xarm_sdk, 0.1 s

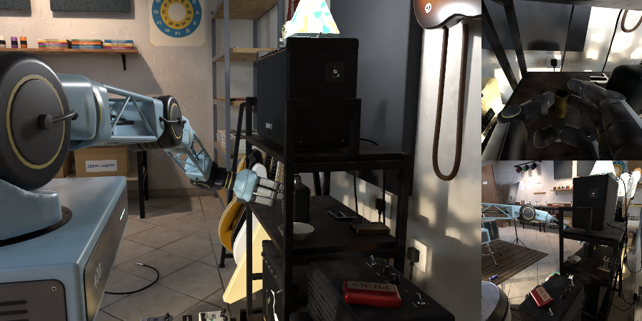R 615 842 45, 96 -11 -26, -11 -99 0, 20, tips 0 -25 176, 30 19 178, 0 19 174, -30 -26 124. Camera 251 -439 382, 16 97 -17, 99 -17 -1
arm.set_servo_cartesian([614.8, 842.2, 44.7, -179.6, -74.8, -6.7])
arm.set_gripper_position(114)
arm.move_thumb(0.0, -24.5, 176.1)
arm.move_index(30.3, 19.2, 178.0)
arm.move_middle(0.0, 19.1, 173.6)
arm.move_ring(-30.3, -26.1, 123.6)

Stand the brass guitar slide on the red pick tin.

arm.set_servo_cartesian([614.6, 842.4, 44.7, -179.6, -74.8, -6.7])
arm.set_gripper_position(27)
arm.move_thumb(0.0, -16.6, 174.1)
arm.move_index(30.3, 18.8, 177.9)
arm.move_middle(0.0, 12.9, 170.7)
arm.move_ring(-30.3, -26.2, 122.2)
